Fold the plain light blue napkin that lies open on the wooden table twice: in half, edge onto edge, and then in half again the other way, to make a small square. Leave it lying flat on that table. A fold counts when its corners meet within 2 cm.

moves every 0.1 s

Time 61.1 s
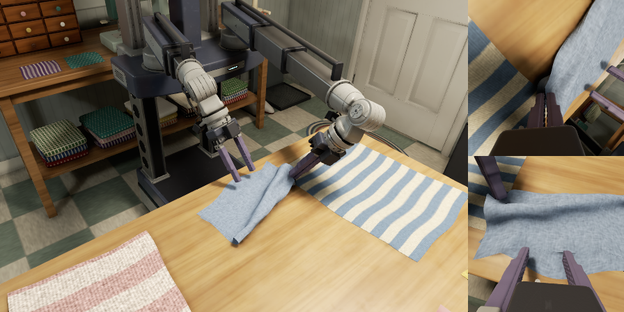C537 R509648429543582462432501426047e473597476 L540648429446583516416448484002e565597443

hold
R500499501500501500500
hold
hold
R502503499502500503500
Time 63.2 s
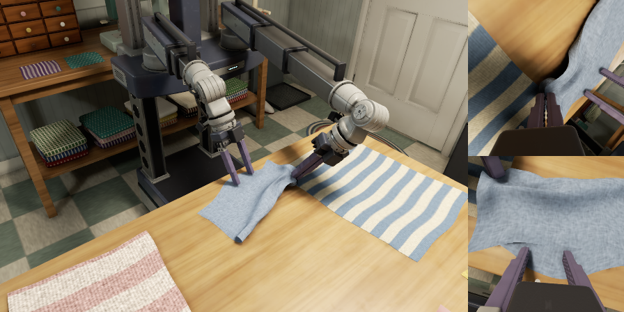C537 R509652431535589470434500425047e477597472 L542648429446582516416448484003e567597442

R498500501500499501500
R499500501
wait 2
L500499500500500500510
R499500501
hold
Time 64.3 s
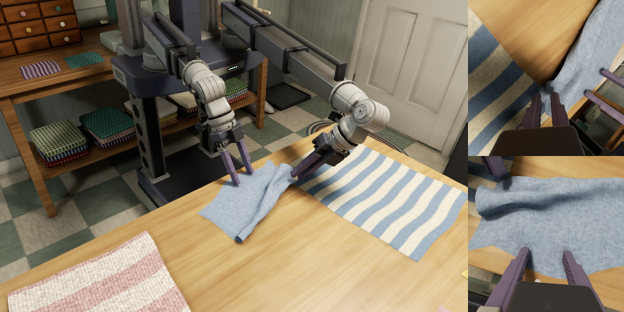C537 R508652431535589470435500424047e477597472 L542648428446583516416448483013e567597442

L501499499
L502499499500500500503
L503499498
L503499499496501502500
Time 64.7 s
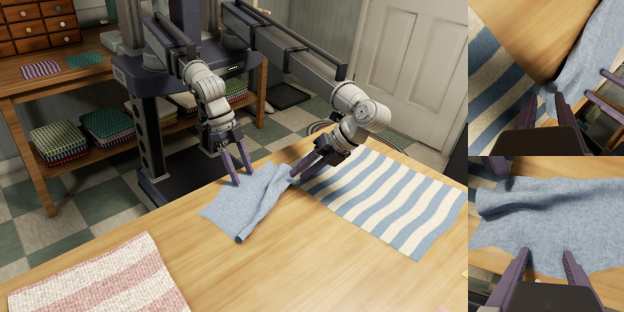C537 R508652431535589470435500424047e477597472 L543648428446582516416448483024e568597441

L502497500490503504500
L502495502482506507500
L502491502474508508500
L502489503468510507504
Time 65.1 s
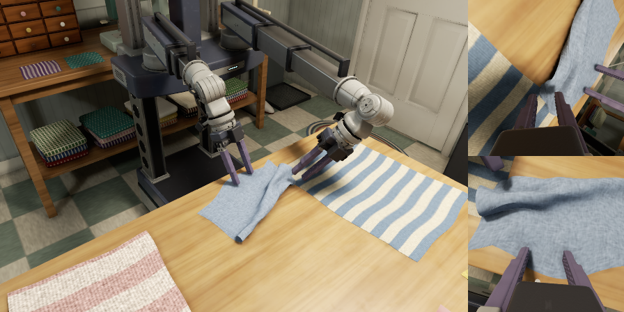C537 R508652431535589470435500424047e477597472 L544647428440580502420440501024e572597450

L503488504466511504500
L503490503465512499506
L503493503466512494500
L503495503467512489505
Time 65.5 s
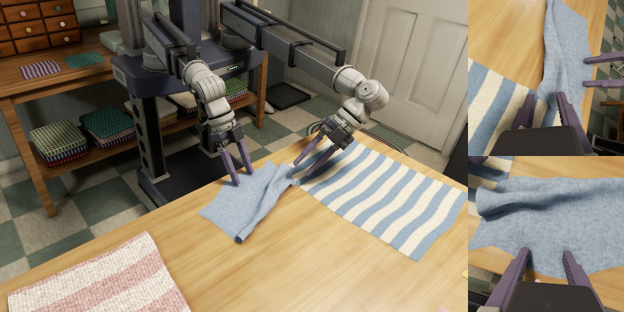C537 R508652431535589470435500424047e477597472 L545643429437574476424449541030e573597467

L503495503468511486500
L503495503472510485500
L502496503478507486500
L501497501486504490500
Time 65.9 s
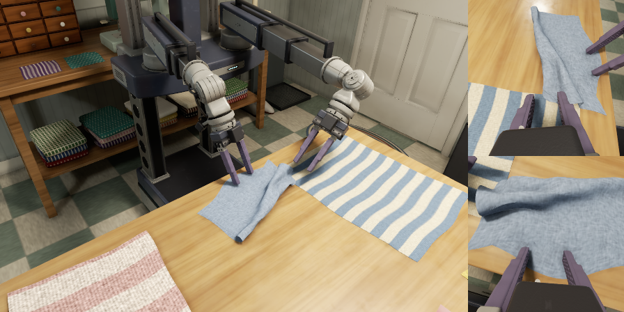C537 R508652431534589470435500424047e477597472 L546642430445572458425480563032e568597480

hold
hold
hold
hold
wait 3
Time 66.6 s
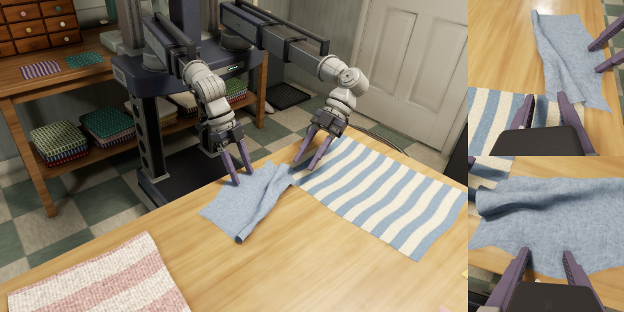C537 R508652431534589470435500424047e477597472 L546641430449571452426491566032e567597483

L492500504499503498493
L484500508497505497479
L473499513495507496500
L467500517495507495475
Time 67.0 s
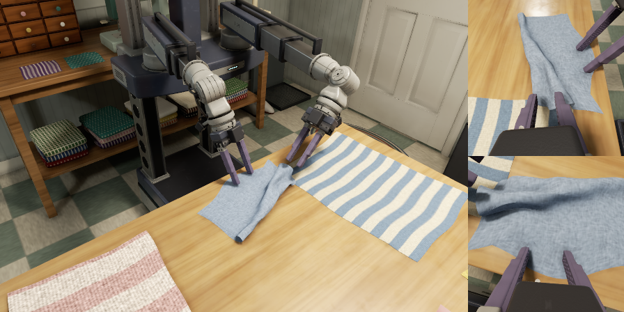C537 R508652431534589470435500424047e477597472 L539641434448571453430497572019e562597485

L462502520498505495500
L464506520501503495485
L470514517507501492500
L478521512511500489500
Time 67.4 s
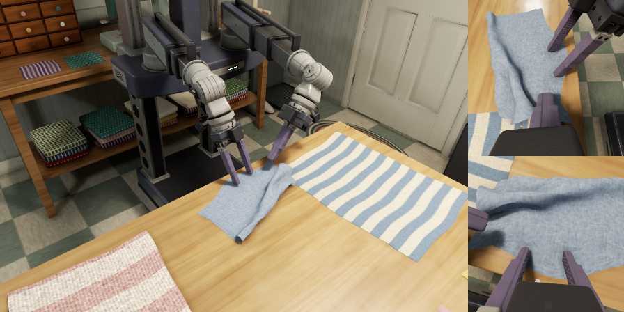C537 R508652431534589470435500424047e477597472 L526645441454578458433500574000e548597492

L488521506512500488500
L496517502510500489500
L500510501
hold
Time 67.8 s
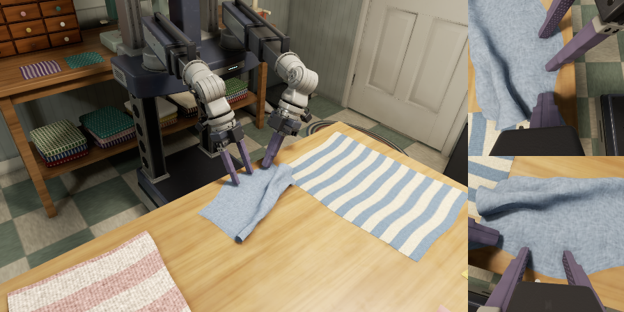C537 R508652431534589470435500424047e477597472 L523651443464587467433500574000e539597487

L501500500501500500500
hold
hold
L502499498
